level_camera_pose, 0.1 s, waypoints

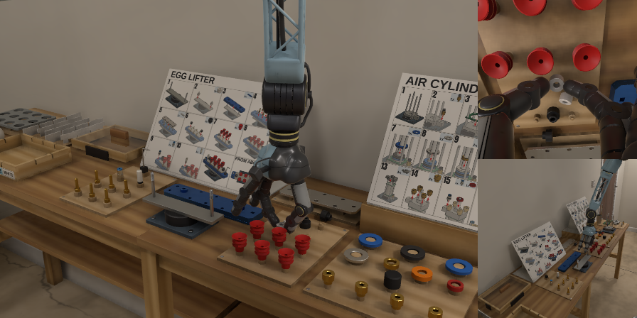R 88 546 1040, 0 100 0, -73 0 69, 17, tips 0 -22 176, 30 105 171, 0 18 177, -30 105 171. Base. Camera 1381, 0 36 93, 100 1 0
R522637510500600500427500569017t500500500i500500500m500500500r500500500 B500500500

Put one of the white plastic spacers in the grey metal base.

R520628511500600500427500568003t500505499i500495503m500492498r500495503 B500500501
